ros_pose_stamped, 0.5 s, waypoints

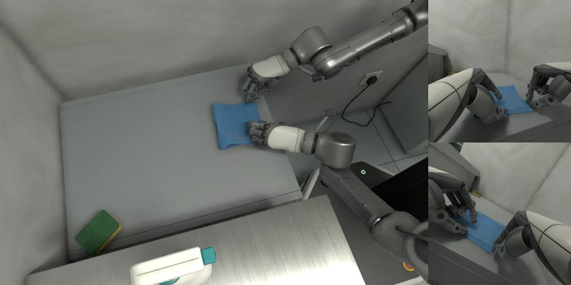R 428 -410 727, 40 14 -91, 91 -1 40, 0, tips 17 44 133, 19 56 136, 7 48 74, -11 45 65. L 436 -320 733, 30 -71 -64, -91 0 -42, 11, tips 15 -31 134, 16 -70 135, 7 -47 80, -11 -43 71. Camera 666 41 1504, -11 -40 -91, -97 26 1
right_pose: {position: {x: 0.4284, y: -0.4098, z: 0.7274}, orientation: {x: 0.683, y: 0.697, z: 0.194, w: 0.098}}
right_gripper: {position: 0.0000}
right_thumb: {thumb_x: 0.0175, thumb_y: 0.0437, thumb_z: 0.1332}
right_index: {index_x: 0.0187, index_y: 0.0561, index_z: 0.1356}
right_middle: {middle_x: 0.0072, middle_y: 0.0476, middle_z: 0.0737}
right_ring: {ring_x: -0.0111, ring_y: 0.0451, ring_z: 0.0653}
left_pose: {position: {x: 0.4359, y: -0.3204, z: 0.7333}, orientation: {x: 0.577, y: -0.697, z: 0.407, w: 0.125}}
left_gripper: {position: 0.0111}
left_thumb: {thumb_x: 0.0154, thumb_y: -0.0314, thumb_z: 0.1343}
left_index: {index_x: 0.0163, index_y: -0.0703, index_z: 0.1352}
left_middle: {middle_x: 0.0071, middle_y: -0.0471, middle_z: 0.0801}
left_ring: {ring_x: -0.0107, ring_y: -0.0435, ring_z: 0.0710}

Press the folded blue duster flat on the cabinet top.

right_pose: {position: {x: 0.4290, y: -0.4100, z: 0.7238}, orientation: {x: 0.683, y: 0.697, z: 0.193, w: 0.098}}
right_thumb: {thumb_x: 0.0228, thumb_y: 0.0725, thumb_z: 0.1196}
right_index: {index_x: 0.0245, index_y: 0.0240, index_z: 0.1180}
right_middle: {middle_x: 0.0071, middle_y: 0.0476, middle_z: 0.0712}
right_ring: {ring_x: -0.0111, ring_y: 0.0451, ring_z: 0.0629}
left_pose: {position: {x: 0.4353, y: -0.3211, z: 0.7316}, orientation: {x: 0.577, y: -0.698, z: 0.407, w: 0.124}}
left_gripper: {position: 0.0209}
left_thumb: {thumb_x: 0.0134, thumb_y: -0.0215, thumb_z: 0.1354}
left_index: {index_x: 0.0162, index_y: -0.0702, index_z: 0.1351}
left_middle: {middle_x: 0.0066, middle_y: -0.0471, middle_z: 0.0800}
left_ring: {ring_x: -0.0107, ring_y: -0.0436, ring_z: 0.0707}
